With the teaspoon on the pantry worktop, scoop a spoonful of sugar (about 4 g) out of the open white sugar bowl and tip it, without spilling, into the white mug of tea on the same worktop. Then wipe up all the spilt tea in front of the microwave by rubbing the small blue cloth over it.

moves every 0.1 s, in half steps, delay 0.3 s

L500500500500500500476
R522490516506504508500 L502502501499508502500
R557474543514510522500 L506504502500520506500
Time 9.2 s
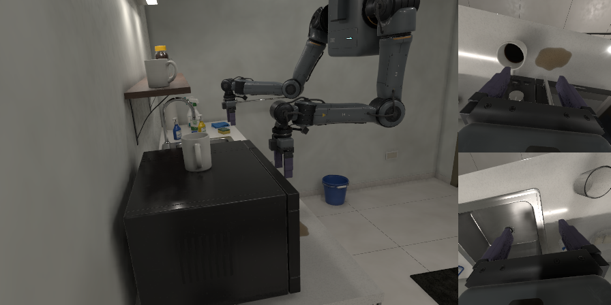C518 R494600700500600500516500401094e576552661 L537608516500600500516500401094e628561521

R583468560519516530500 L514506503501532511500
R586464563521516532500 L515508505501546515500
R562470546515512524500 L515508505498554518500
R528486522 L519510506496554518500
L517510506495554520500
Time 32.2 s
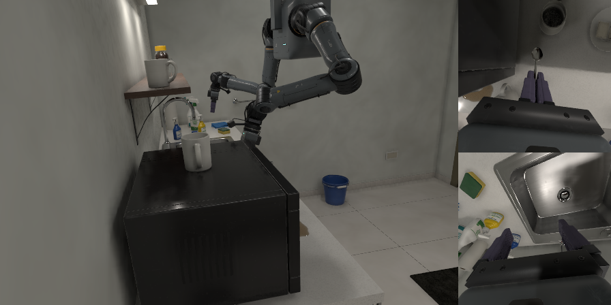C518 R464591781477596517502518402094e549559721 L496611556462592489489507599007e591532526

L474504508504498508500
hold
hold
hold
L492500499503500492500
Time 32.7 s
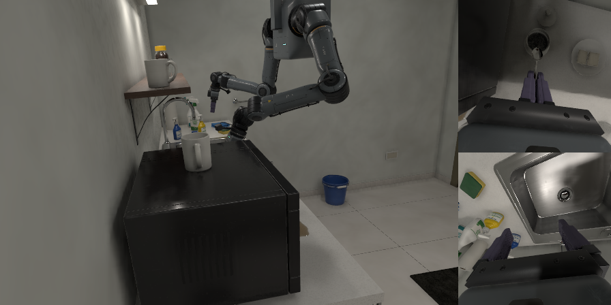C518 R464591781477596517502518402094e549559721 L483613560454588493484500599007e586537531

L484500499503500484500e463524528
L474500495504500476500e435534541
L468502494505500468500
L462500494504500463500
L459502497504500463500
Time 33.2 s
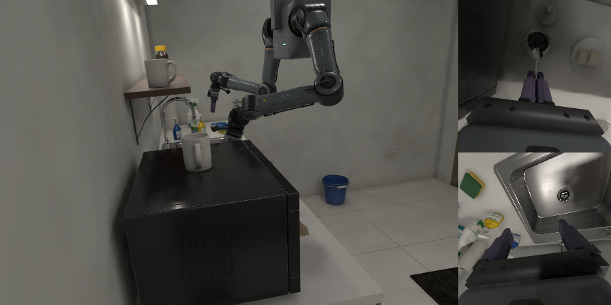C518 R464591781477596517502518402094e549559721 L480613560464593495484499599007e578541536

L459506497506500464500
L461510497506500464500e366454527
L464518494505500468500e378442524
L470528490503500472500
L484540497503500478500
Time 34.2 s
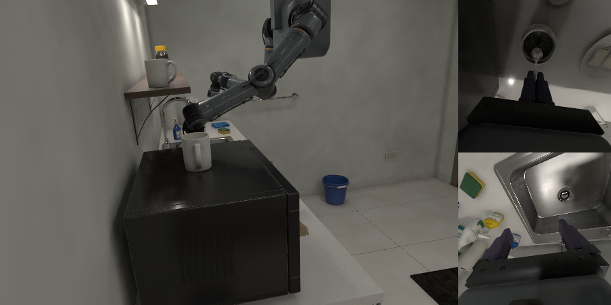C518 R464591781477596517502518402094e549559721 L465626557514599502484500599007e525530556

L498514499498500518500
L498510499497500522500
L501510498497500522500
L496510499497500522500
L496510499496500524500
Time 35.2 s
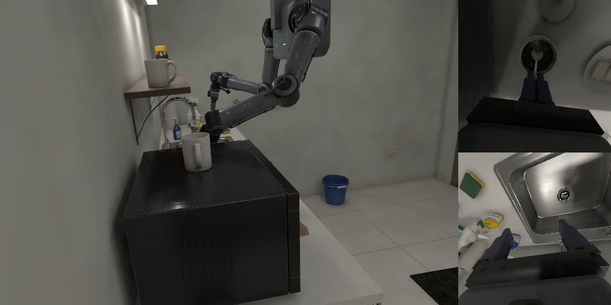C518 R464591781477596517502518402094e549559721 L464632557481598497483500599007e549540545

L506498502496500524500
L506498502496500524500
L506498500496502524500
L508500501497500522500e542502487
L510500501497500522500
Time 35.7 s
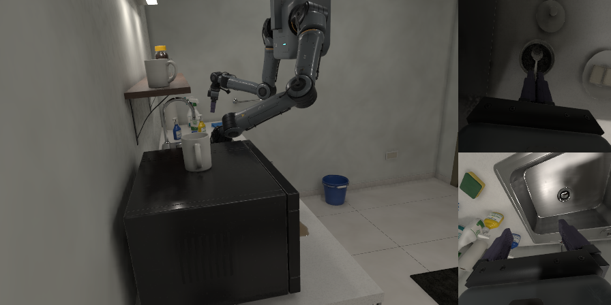C518 R464591781477596517502518402094e549559721 L465632557457590493484500599007e562540538

L511502504496500524500
L510502501496500524500
L512502502496500524500
L510500501496500524500
L512504502496500524500
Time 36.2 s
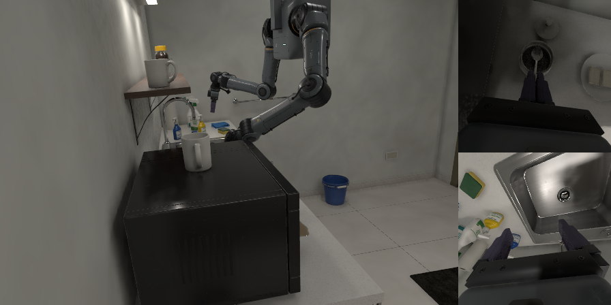C518 R464591781477596517502518402094e549560721 L467632557441580490484500599007e572541535

L512502502496500524500
L512498502496500524500
L509498499499500516500
hold
hold
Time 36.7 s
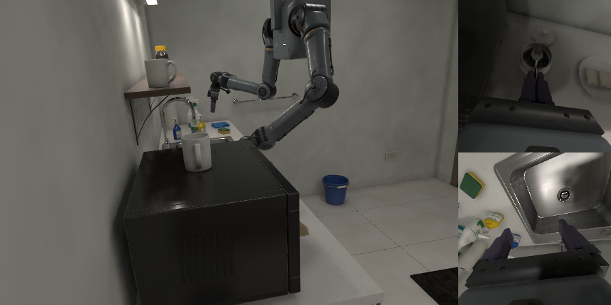C518 R464591781477596517502518402094e549560721 L470632558424564488484500599007e578543537

L499500502
hold
hold
hold
L506484500498500506500
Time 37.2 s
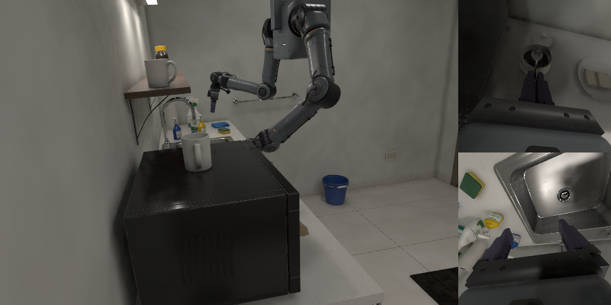C518 R464591781477596517502518402094e549560721 L471632558423562488484499599007e578543537

L511468499496500511500
L515456499
L516448497
L535460491
L556478485
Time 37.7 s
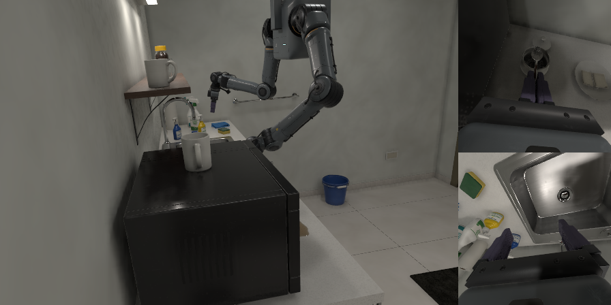C518 R464591781477596517502518402094e549560721 L473626558420558487484500599007e582541535

L572488482
L577490479
L577494479
L575496479
L577498479501498498500
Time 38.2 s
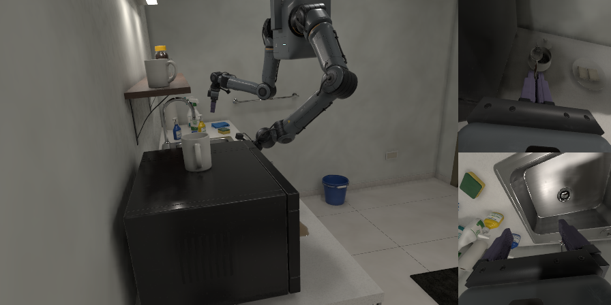C518 R464591781477596517502518402094e549560721 L489619554420559487484500599007e591532526

L579500480
L577498479
L577498479
L579498478
L579500478
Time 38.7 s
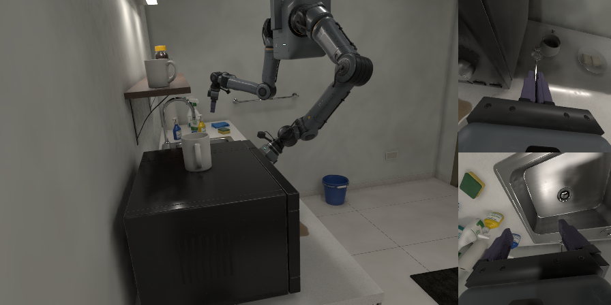C518 R464591781477596517502518402094e549560721 L510619549421559487484500599007e600522521

L577502478499500497500
L578502476
L577500478
L577500479
L577498478500500500500
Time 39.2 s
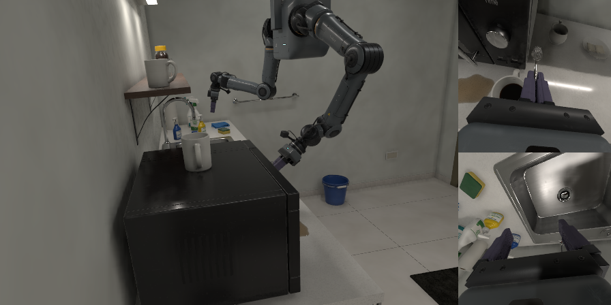C518 R464591781477596517502518402094e549560721 L532618542421560487484501599007e606514518

L575498477
L561500481
L544500488501500498500
L523498495
hold
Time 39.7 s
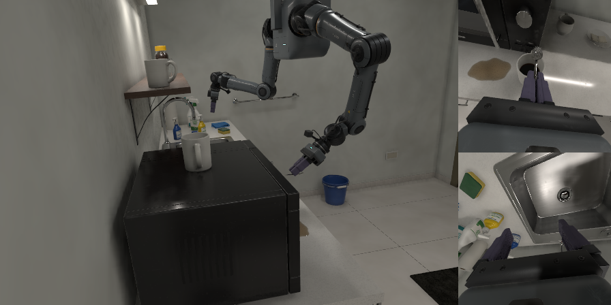C518 R464591781477596517502518402094e549560721 L552618537421560487484500599007e610509517

hold
L500502500
hold
L500498500499500497500
L500496500497500491500
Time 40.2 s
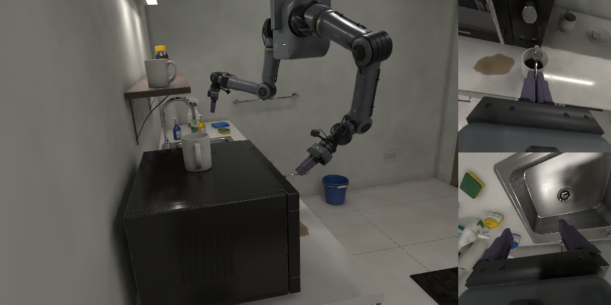C518 R464591781477596517502518402094e549560721 L555618536422561487484500599007e611508517

L500494500496502482500
L500490500494504475500
L498488499493504470500
L498488499494504468500
L496488499494504468500
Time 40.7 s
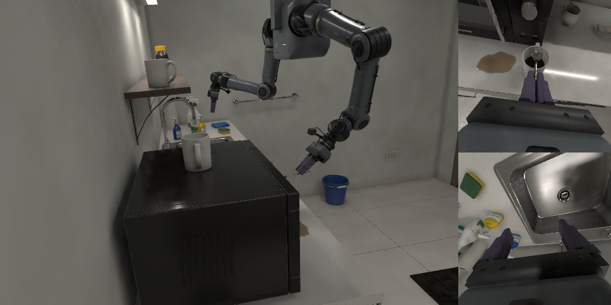C518 R464591781477596517502518402094e549560721 L555617536430570486486506599007e607502513

L496488499493506470500
L494488500491508470500
L493490502489510469500
L491490501489510471500
L491492501488512473500
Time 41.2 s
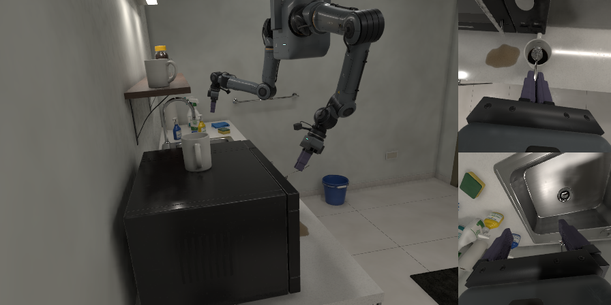C518 R464591781477596517502518402094e549560721 L554613536453586483494516599007e598489507

L490492499487514475500
L490492499487516475500
L490492499487518477500
L490494499487518477500
L489496501487518477500
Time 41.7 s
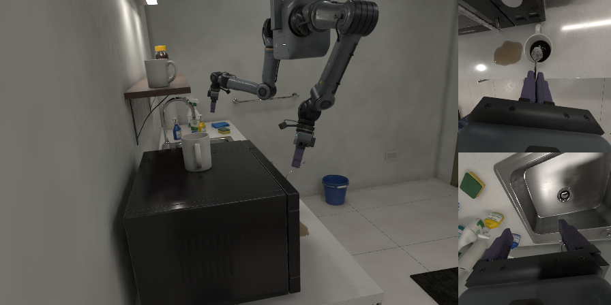C518 R464591781477596517502518402094e549560721 L552611536473594477512527596007e594485506

L489496501486520478500
L490496499486522478500
L490498499488522479500
L490498499489518482500
L492498499492514485500
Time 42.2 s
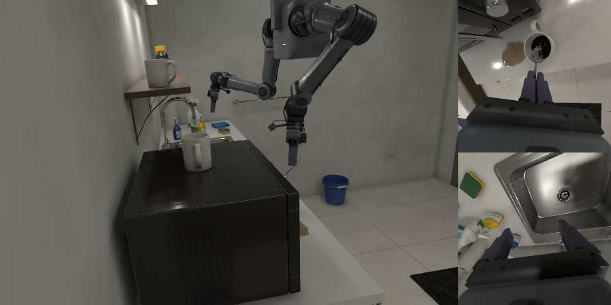C518 R464591781477596517502518402094e549560721 L549610536488594468536534587007e593492507

L496498499495510490500
L501500498
L502498501502498501500
L504490501505490504500
L508482501508482507500
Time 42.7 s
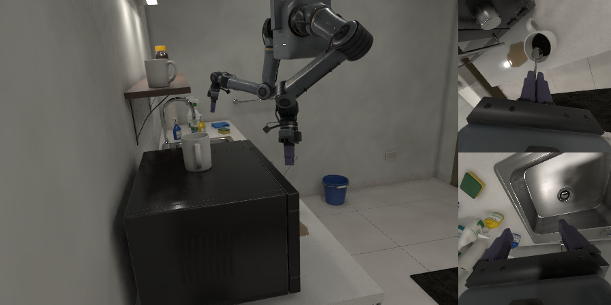C518 R464591781477596517502518402094e549560721 L547609535494593464549534580007e592501509

L512476502513476511500
L504476512516476514500
L490482530517478518500
L472494552517480525500
L456500567518486529500
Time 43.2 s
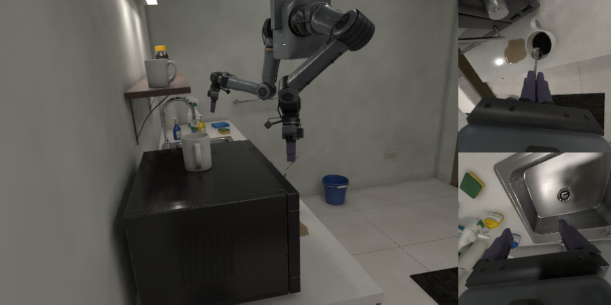C518 R464591781477596517502518402094e549559721 L548604537491596472530529591007e592490507

L446506579518492529500
L440512585519494530500
L434518590519496530500
L434518590519500530500
L434520590519502532500
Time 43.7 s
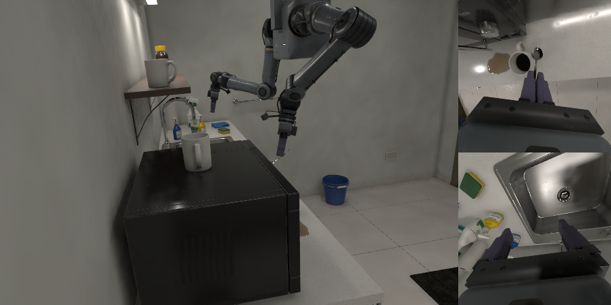C518 R464591781477596517502518402094e549560721 L536605555471595486514519597007e594495508

L437524586519502532500
L446530585519502532500
L455534584519502532500
L468540582514502534500
L481548580509502535500
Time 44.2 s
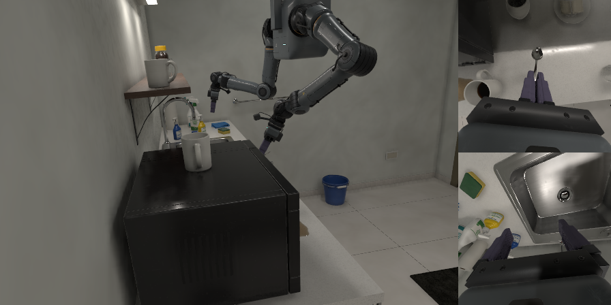C518 R464591781477596517502518402094e549560721 L519611579445584502511505599007e600520519

L493548570504502531500
L497540552502500526500
L498526531501500517500
L500512513
hold
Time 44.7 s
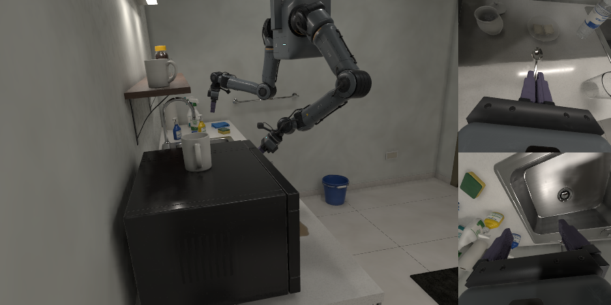C518 R464591781477596517502518402094e549560721 L514623598424564509511500599007e605540539

L500500500
hold
hold
L500516500501500504500
L503536499501500509500
